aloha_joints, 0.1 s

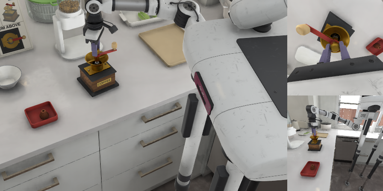R joints -7 106 -88 80 106 -95 19, 623 436 182, 0 0 -100, -94 35 0, 27. Torso joints 681. Camera -622 502 1116, 71 -16 -69, -18 -98 5
[-0.126, 1.856, -1.528, 1.396, 1.846, -1.659, 0.331, 0.24, 0.681]

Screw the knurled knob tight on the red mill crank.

[-0.124, 1.893, -1.568, 1.399, 1.892, -1.629, 0.820, 0.15, 0.680]
